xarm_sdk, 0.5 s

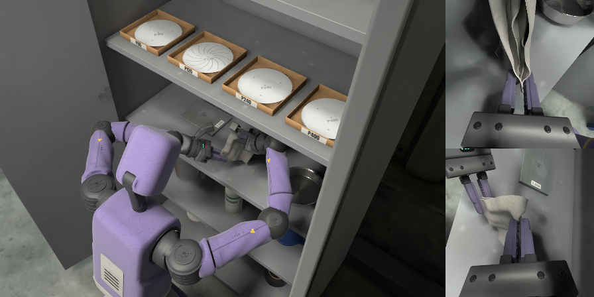R 511 -14 139, 20 79 -58, 79 22 57, 3. L 471 30 58, 57 -68 -45, -77 -64 0, 10. Camera -225 -531 1110, 51 42 -75, 63 -78 0
right.set_servo_cartesian([510.7, -14.0, 138.5, 135.6, -35.3, 135.0])
right.set_gripper_position(37)
left.set_servo_cartesian([470.8, 29.9, 58.1, 179.7, -63.2, -49.8])
left.set_gripper_position(129)

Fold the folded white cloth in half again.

right.set_servo_cartesian([510.7, -14.1, 138.6, 135.6, -35.3, 135.0])
right.set_gripper_position(64)
left.set_servo_cartesian([472.3, 30.7, 57.9, 179.6, -63.2, -49.7])
left.set_gripper_position(163)
